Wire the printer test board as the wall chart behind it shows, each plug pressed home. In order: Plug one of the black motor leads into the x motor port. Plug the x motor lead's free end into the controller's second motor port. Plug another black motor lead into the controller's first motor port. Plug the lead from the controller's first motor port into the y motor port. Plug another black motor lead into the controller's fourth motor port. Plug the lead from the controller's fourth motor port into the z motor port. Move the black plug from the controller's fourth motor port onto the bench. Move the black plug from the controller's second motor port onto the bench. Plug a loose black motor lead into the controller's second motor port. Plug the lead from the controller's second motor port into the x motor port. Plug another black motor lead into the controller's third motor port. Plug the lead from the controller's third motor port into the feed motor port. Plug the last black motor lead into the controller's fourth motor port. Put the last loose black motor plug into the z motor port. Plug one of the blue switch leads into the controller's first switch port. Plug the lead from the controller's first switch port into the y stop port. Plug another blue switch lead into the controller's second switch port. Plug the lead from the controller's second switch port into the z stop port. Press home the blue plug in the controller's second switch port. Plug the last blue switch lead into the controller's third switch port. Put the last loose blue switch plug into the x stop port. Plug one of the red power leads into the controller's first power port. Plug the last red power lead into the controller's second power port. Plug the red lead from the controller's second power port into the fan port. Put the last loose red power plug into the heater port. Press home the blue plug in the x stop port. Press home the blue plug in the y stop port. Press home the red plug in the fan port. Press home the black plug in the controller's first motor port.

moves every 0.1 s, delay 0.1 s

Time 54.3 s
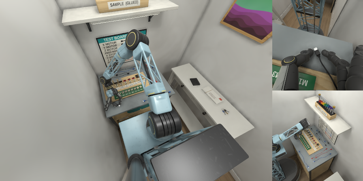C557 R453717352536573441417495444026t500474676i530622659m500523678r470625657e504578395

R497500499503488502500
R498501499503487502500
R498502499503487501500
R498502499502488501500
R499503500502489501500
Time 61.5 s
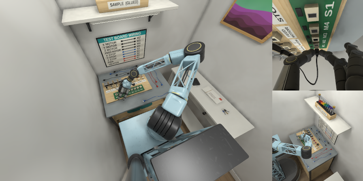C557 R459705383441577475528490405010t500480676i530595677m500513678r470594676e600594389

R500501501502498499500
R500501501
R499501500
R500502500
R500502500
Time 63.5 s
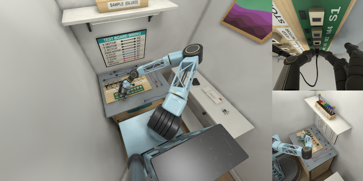C557 R459708383442577474533494406008t500481675i530595676m500513677r470595676e599599391

R500506500
R500506500
hold
hold
R499501500
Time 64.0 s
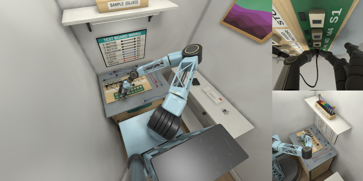C557 R459709383442577474533494406008t500482675i530595676m500513677r470595676e599599391

R499499500
R500497500
R500496500
hold
hold
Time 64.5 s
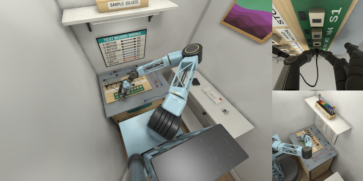C557 R459709383442578474533493406008t500481675i530595676m500513677r470595676e599598391

hold
Rt500511496m500481492
R500499500t500501500m500499500
Rt500499500m500501500
R501499500
R502497501t500499499m500500499
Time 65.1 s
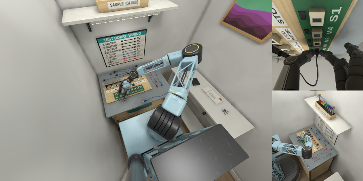C557 R458709383442578474533494406013t500479676i530595676m500515678r470595676e599598390

R505492501i500502499m500500499r500502499
R508486503t500497499m500502499
R510480504t500498500m500501499
R511475506t500495501i500512494m500507501r500512494
R513474507t500495501i500515492m500507501r500520489
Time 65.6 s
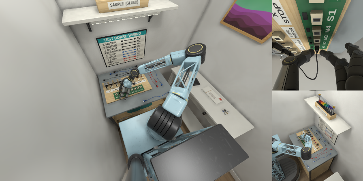C557 R461703384442578475533494406016t500477675i530596675m500517677r470597675e603596388

R512475506t500496501i500520488m500506501r500519488
R509479504499500500500t500499500i500517489r500513490
R506486502i500511492r500505496
R504491501i500506495m500501500r500506495
R503496500i500503497r500504497
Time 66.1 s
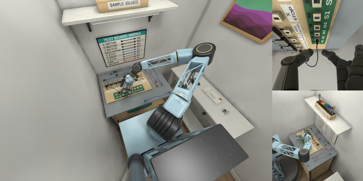C557 R467692387442578474533493406027t500474675i530621660m500524678r470616664e610592382

Ri500502498r500505496
Rr500505496
Ri500501499r500505496
R500499501m500498500
R503495507501499499500t500501500m500496499
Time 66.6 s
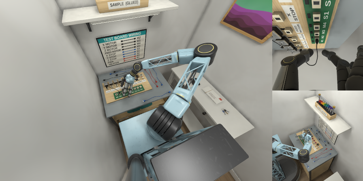C557 R467691387442578474533493406027t500474675i530624657m500524678r470623659e611592381

R507490515502498498500t500507498i500496504m500488496r500499501
R512486524503497496500t500501500i500501500m500499500r500502498
R515483530503496494500t500504499i500498502m500494498r500501499
R516481535504495493500t500498501i500501499m500506502r500502498
R517481537504495493500i500502498r500503497
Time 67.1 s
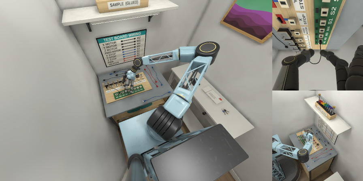C557 R472685396447581475536495407017t500477675i530623659m500518677r470622659e611588380

R518484538504495493500m500505502
R519489539504496493500
R518493539504496493500i500503497
R518495539505495493500
R518498538505495493500
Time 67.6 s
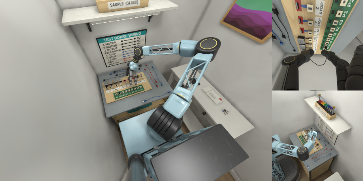C557 R482678418461589477544496410023t500476675i530622659m500522678r470622659e606582381

R519501538504496494500
R519504539503497494500
R519505540504497494500e488505509
R519506540504496494500
R520508539504496494500
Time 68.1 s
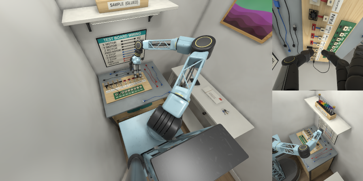C557 R492678436470593480550497413023t500476675i530622659m500522678r470622659e602583384

R520510540504496494500
R519513540504497494500
R518514539504497494500
R517514537504496494500
R516514537505496494500e484512512
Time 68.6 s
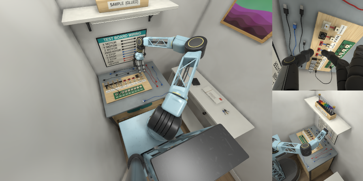C557 R502683456480597483556497417023t500476675i530622659m500522678r470622659e595586389

R514515536504497494500e488522513
R510514529503498496500e495530511
R506512520502499498500e500534509
R505510515502500498500e503538506
R505509515e503544506
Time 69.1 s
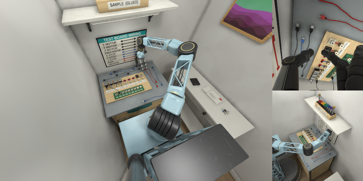C557 R508691472488598487560497420023t500476675i530622659m500522678r470622659e590599395

R505510515501499499500e502553505
R503510513501499499500e500559504
R503511509
R501508506
R501505503
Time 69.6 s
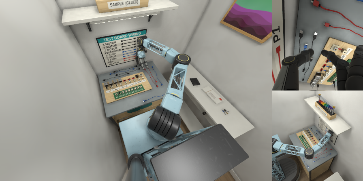C557 R511695479489599488561497421023t500476675i530622659m500522678r470622659e591623397

hold
hold
hold
hold
hold
R501503504500502499500
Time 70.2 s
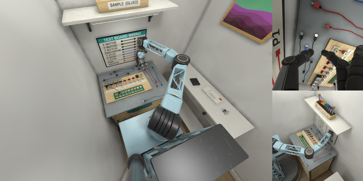C557 R511696480490599488560497420023t500476675i530622659m500522678r470622659e590624398

R501507507501504498500
R501514511502508496500
R502518511502509495500
R501521508501506496500
R500523503501501498500e495513502
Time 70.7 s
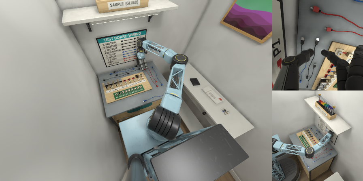C557 R512702484494599491552495415023t500476675i530622659m500522678r470622659e587624399

R499522499501498499500
R500519498
R501514499500498500500
R501511499
hold
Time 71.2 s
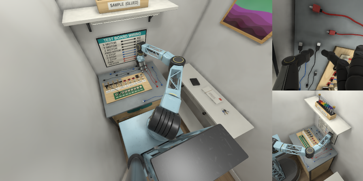C557 R512712485496600491553495415023t500476675i530622659m500522678r470622659e585629400

hold
hold
R500500500
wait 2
R500504500
R501508499500501500500
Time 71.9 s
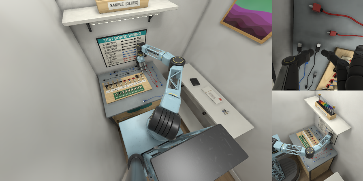C557 R512714484496600491553495416023t500476675i530622659m500522678r470622659e585630400

R501510499e501508499
R501508500
R500506501
R500503501
R500502500
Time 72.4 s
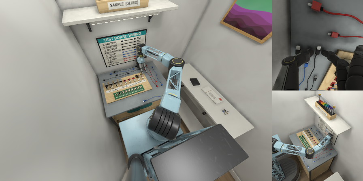C557 R512718485495600491553495415023t500476675i530622659m500522678r470622659e585633400

Rt500500501i500503498m500498500r500503497
Rt500504501m500494500
R500501500500500500500
Rt500505500m500494500r500503497
R500502499t500506500m500494500
Rt500506500m500494500
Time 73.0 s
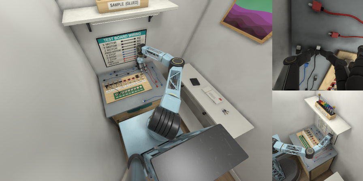C557 R512718485495600492553495415014t500479676i530624657m500516679r470621660e585633399

Rt500503499i500500501m500495498r500503497
Rt500508497i500494505m500488494r500500499
Rt500512494i500493506m500481490r500497503
Rt500513494i500490508m500480491r500494505
Rt500514494i500494505m500480491r500492506
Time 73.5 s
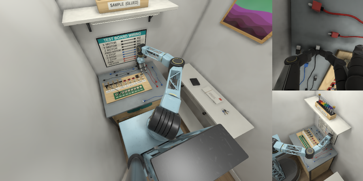C557 R512718485495600492553495415010t500481676i530617663m500514678r470619662e585633400

Ri500496503r500491507
R500501500i500498501r500491506
R499498500i500498501
R499495500i500498501r500493505
R498491500501502500500i500495503r500492505
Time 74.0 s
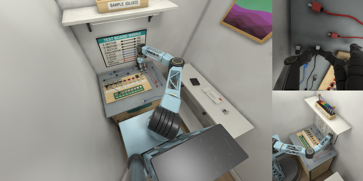C557 R513718485496599491553495416009t500481676i530609670m500513678r470613667e585632400

R497486499500503500500i500494503r500492505
R495476497500505501500e503490500
R494469496500505501500i500496502r500495503
R496476497i500495503r500495502
hold
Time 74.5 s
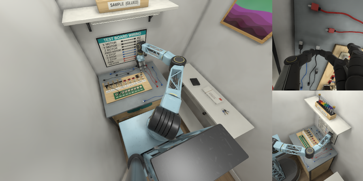C557 R510706484494599492549496413009t500481676i530601673m500513678r470603673e586626399

Rr500497501
Ri500499500r500495502
hold
hold
R496485496499503502500i500498501r500498501e504498498
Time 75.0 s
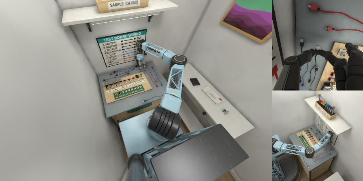C557 R510705484494599492549495413009t500481676i530597675m500513678r470596675e587626399

R491470491499506503500
R487461487499507503500
R486463486499506503500e508485496
R486462487499506504500
R487462486498506505500e508488495
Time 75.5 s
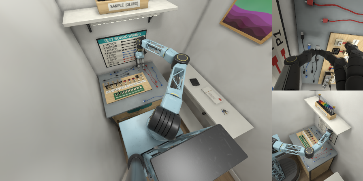C557 R505691478489599491540497408009t500481676i530596676m500513678r470594676e591620397

R489461486498505509500
R491462485498503512500e520501490
R495460484497502515500
R496462481497502516500
R497464480497502515500
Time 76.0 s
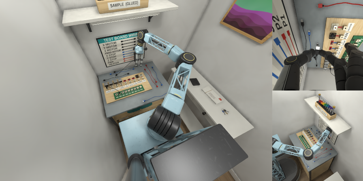C557 R500673471472596490534500406009t500481676i530595676m500513678r470594676e598618394

R499463479498501515500e525509485
R503465479497501514500
R506467480497500513500
R509465478498499512500e522509485
R512465475498498511500
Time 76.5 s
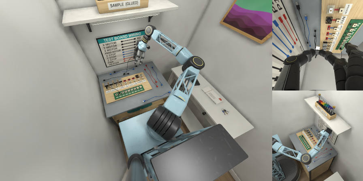C557 R500654461450586488531504405009t500481676i530595676m500513678r470594676e611620386

R516468472498498511500
R517473470498498511500e526514478
R517479467498498510500
R516485466498497509500
R514491465498496506500e520518479
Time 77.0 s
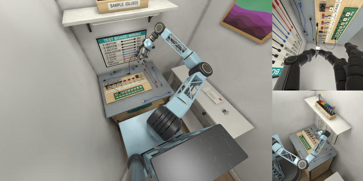C557 R507638446436575485532508406009t500481676i530595676m500513678r470594676e624625375

R512496465499495503500
R511500463499494501500
R512500460499494500500
R513499456499494500500e517509479
R511498454499494500500
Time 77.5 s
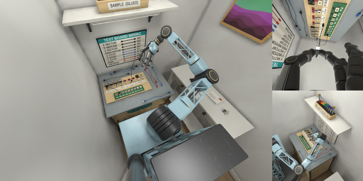C557 R514636427433572479538509408009t500481676i530595676m500513678r470594676e634631364

R510499455499494500500
R511499456499494500500e514507479
R511499457499494500500
R510499459499494500500
R508500463500494500500
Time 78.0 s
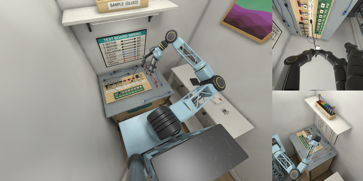C557 R520634404435571473546509412009t500481676i530595676m500513678r470594676e642634352

R507502466500494499500e508507486
R506509469501496495500
R505518471502498491500
R504529474503499489500
R504538477504499489500
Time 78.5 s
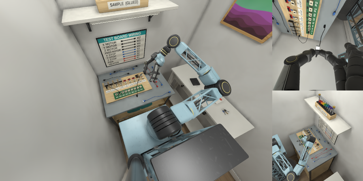C557 R524638386442576471553508415009t500481676i530595676m500513678r470594676e648634344

R505542481504499489500e505501489
R506541484504500488500
R509537491504500488500
R512533497505500488500e502494497
R518529502505500488500
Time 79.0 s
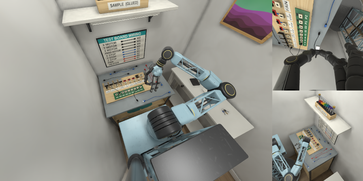C557 R528661377460589477554503416009t500481676i530595676m500513678r470594676e651634338

R523527506505500488500
R528527510505500487500
R531530514505500487500i500499500m500481492e503493493
R531531517505500488500
R531530517505500488500e502497495
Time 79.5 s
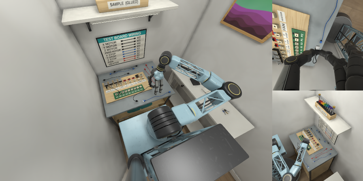C557 R540674381478596484555499416009t500481676i530595676m500513678r470594676e653630334

R529529515505500488500
R526529513504500490500
R525531511503500493500e504508490
R526532510
R526532509e506518481
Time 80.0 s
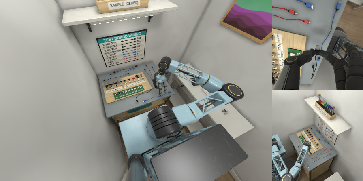C557 R555691389495599490554495416009t500481675i530594676m500513678r470594676e654632331

R525532509
R523533509e504518484
R521533509
R517532506e501517488
R513527504
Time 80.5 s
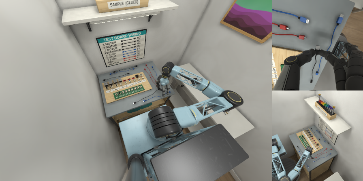C557 R568707394495599491554495416009t500481675i530594676m500513678r470594676e656639322

R507521502e500512493
R504515500
R501508500
hold
hold
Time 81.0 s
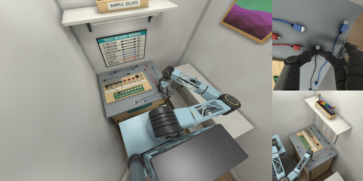C557 R572718395496599491554495416009t500481675i530594676m500513678r470594676e656645319

hold
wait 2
Rt500509496m500487495
Rt500502499m500497499
Rt500499500m500501500
hold
